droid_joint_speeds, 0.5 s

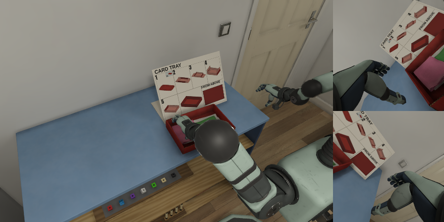R joints 142 45 52 142 69 36 6, 471 -212 182, 37 -3 -93, 93 -7 37, 74, tips 12 -4 105, 18 83 105, 3 83 105, -11 83 103. L joints 168 30 5 143 17 34 -17, 467 245 184, 38 0 -93, -93 -1 -38, 74, tips 13 4 105, 18 -83 106, 3 -82 106, -10 -83 102. Torso joints 737. Base. Camera -58 579 911, 63 -31 -71, -44 -90 0

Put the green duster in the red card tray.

[0.01, 0.01, -0.01, 0.00, -0.01, 0.00, -0.01, 0.00, 0.000, -0.007, 0.000, 0.000, 0.005, -0.002, 0.000, 0.004, 0.000, 0.000, 0.004, 0.000, 0.01, 0.02, -0.01, 0.00, -0.01, 0.00, -0.02, 0.00, 0.000, 0.007, 0.000, 0.000, -0.007, -0.002, 0.000, -0.006, 0.000, 0.000, -0.011, 0.000, 0.001, 0.000, 0.000, 0.000]
